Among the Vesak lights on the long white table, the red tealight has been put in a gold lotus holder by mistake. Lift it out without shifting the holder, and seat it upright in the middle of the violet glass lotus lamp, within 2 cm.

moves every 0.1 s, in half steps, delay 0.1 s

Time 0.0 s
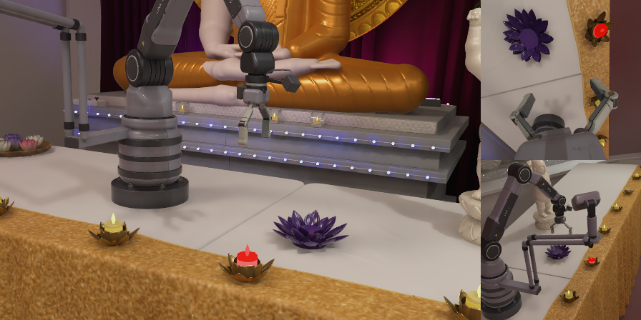C512 R506545506500600500455500410092

hold
R499502494
R499506485500500500494
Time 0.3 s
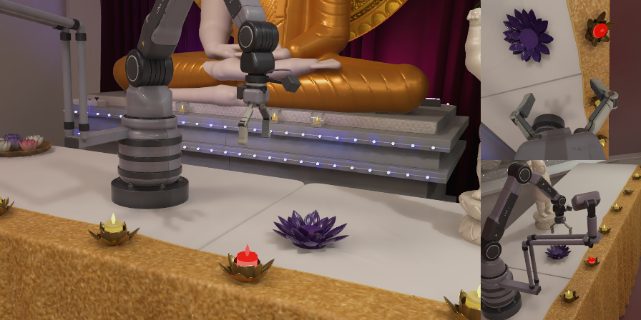C512 R506545506500600500455500410092

R498514469
R498520453500500500491
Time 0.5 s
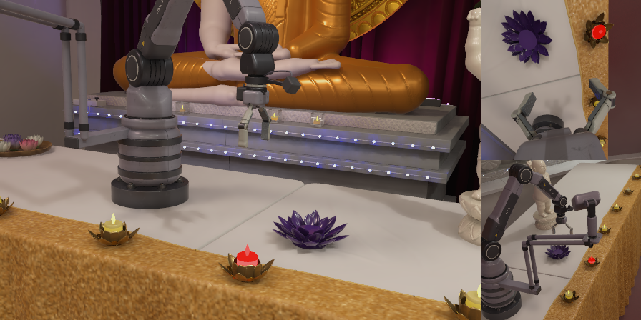C512 R506546504500600500456500410087

R495526438
R492532429500500500490
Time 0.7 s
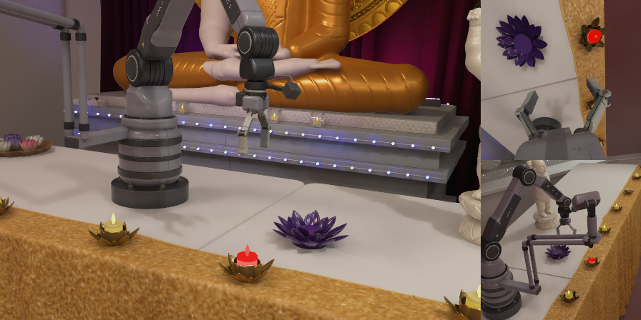C512 R506548498500600500456500410081

R491540425
R493546425500500500488
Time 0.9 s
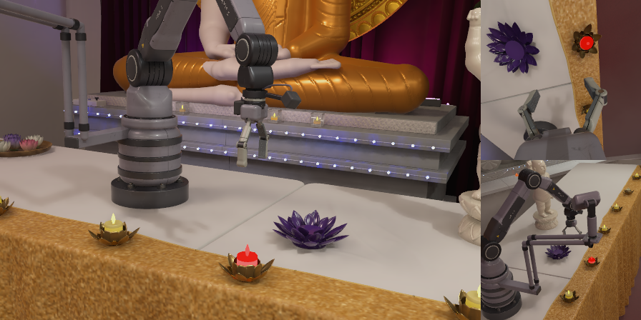C512 R505552490500600500456500410074

R494550429
R493552437498500500488
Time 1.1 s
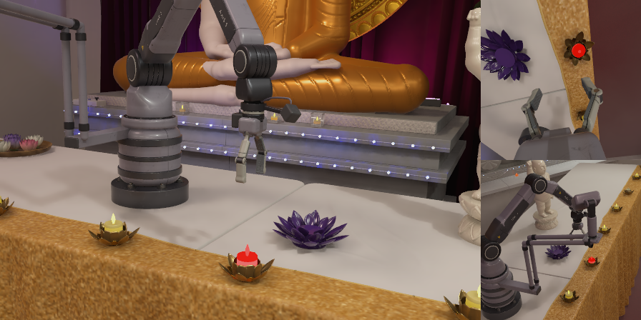C512 R505557482500600501456500410067

R493552447
R495552456500500500490
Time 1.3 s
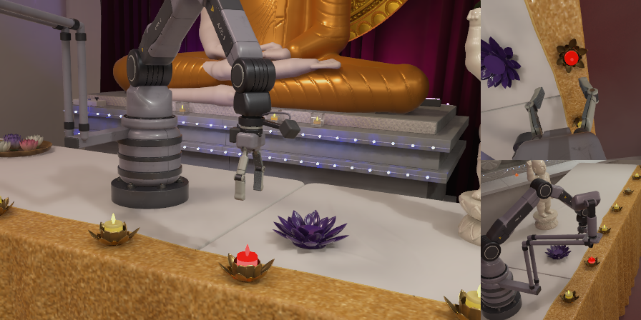C512 R504562476500600500456500410059

R497550467500500500500
R497548477
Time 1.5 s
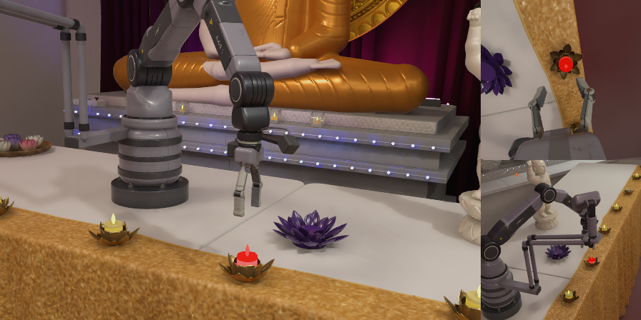C512 R503568471500600501456500410052

R497542483
R500536490
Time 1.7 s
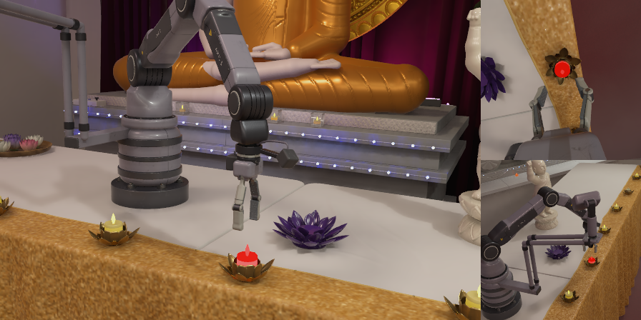C512 R503572470500600500456500410052

R501528496
R500520498
